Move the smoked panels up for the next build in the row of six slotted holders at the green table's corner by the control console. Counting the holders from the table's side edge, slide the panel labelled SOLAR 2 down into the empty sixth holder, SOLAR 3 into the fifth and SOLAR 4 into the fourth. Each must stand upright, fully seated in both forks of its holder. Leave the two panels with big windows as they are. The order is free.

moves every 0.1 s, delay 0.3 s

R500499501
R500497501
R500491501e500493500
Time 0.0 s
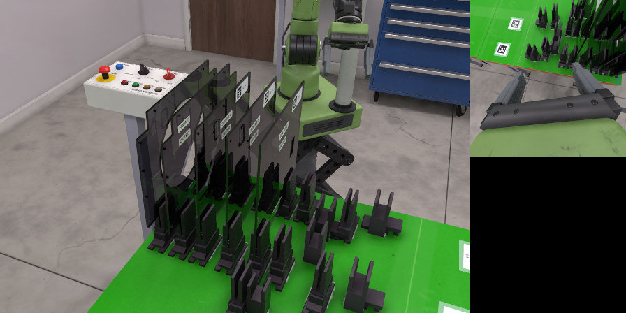C534 R570625528493571430400496505094e559563629

R499484501e500485500
R499478501e500479500
R499475501e500479501
R500474501e500479501
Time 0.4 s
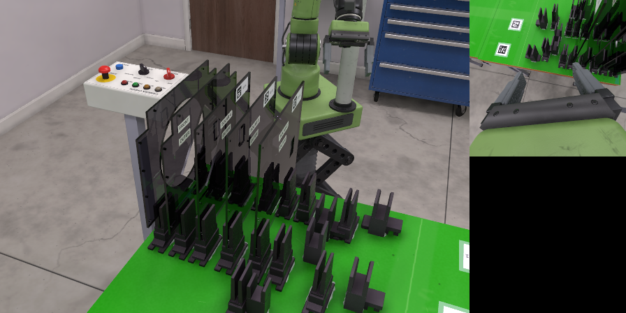C534 R570622528493571430400496505094e559563630

R500478502e500479500
R500480501e500479499
R500480501e500480499
R500480501e500480499
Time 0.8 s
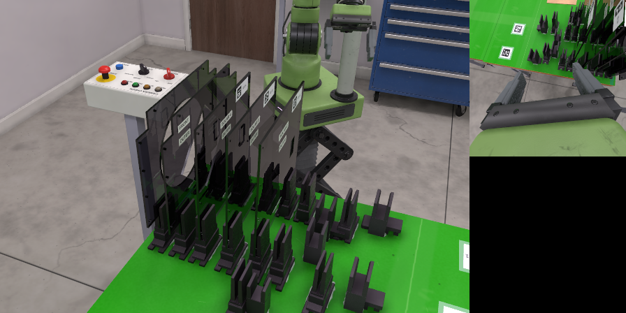C534 R570612528493571430400496505094e559554630

R500479501e500479500
R499478501e500479499
R499479501e499479499
R500479501e500479499
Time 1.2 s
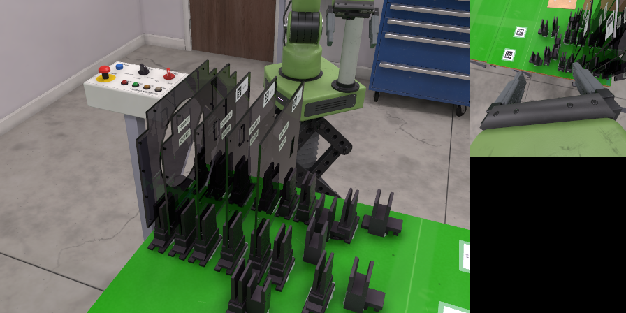C534 R570603528493571430400496505094e559545630

R500482501e500479499
R500487501e500481498
hold
hold
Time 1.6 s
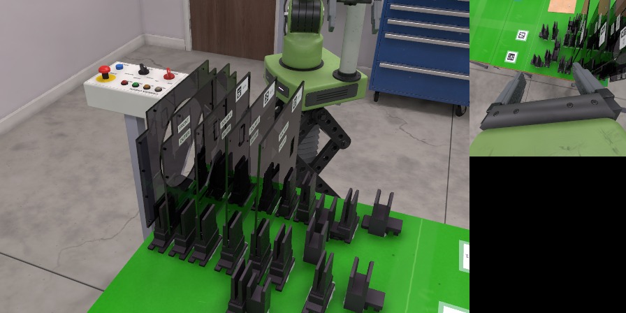C534 R570594528493571430400496505094e559536630

hold
hold
hold
R493500494500501500493
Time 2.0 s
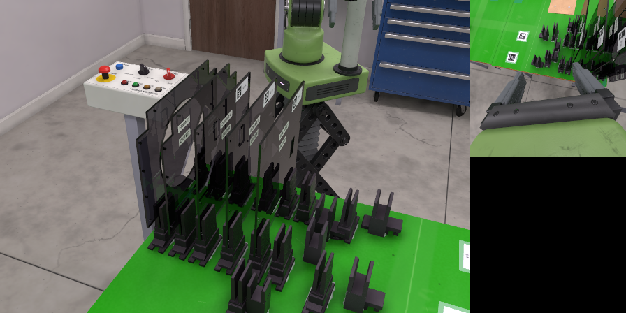C534 R570593528493571430400496505094e559531629

R486503485501503499479
R478507473502505499500
R472508466502506499472
R474507470502505499500
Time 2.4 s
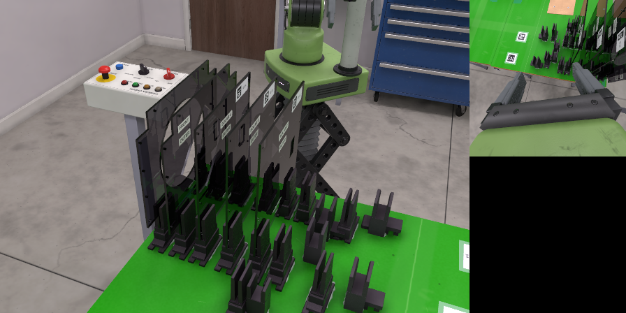C534 R568593526493571430400496507093e559531628

R481505479501504499500
R486503484501503499500e501503480
R486503484501503500485e506504481
R483505477501503500500e506506475
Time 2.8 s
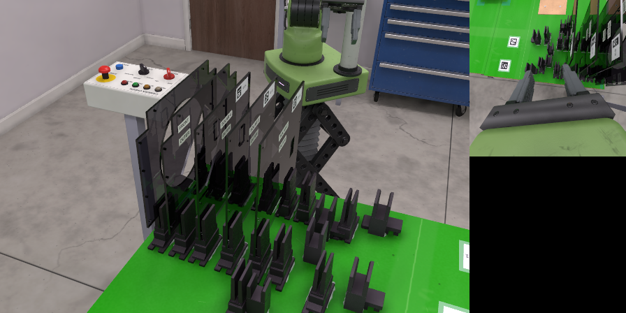C534 R558597513489574434401498514058e556532614

R473507467502506499490e503510465
R468509462502507498500
R467510461502507498500
R468510461502507499500
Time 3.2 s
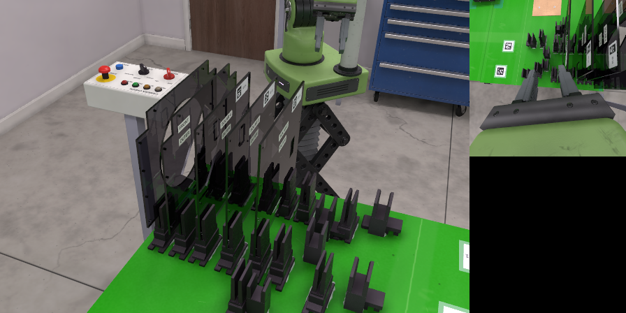C534 R551600503486575436402498519036e557534605

R468509461502506499500
R468509462502506498500
R468509463502507498500e492534456
R474508469501506499500e494533462
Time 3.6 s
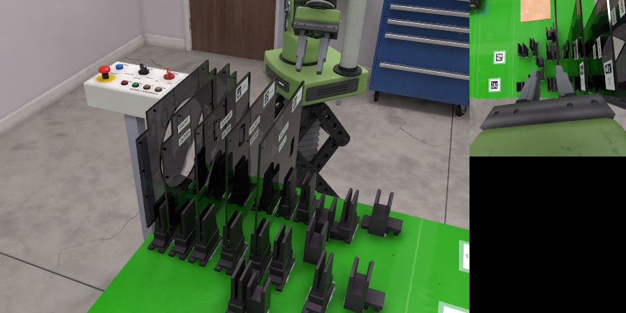C534 R537605486481579441404499529034e556541586

R483505479501504500500e494527473
R490501490e495517485
hold
hold
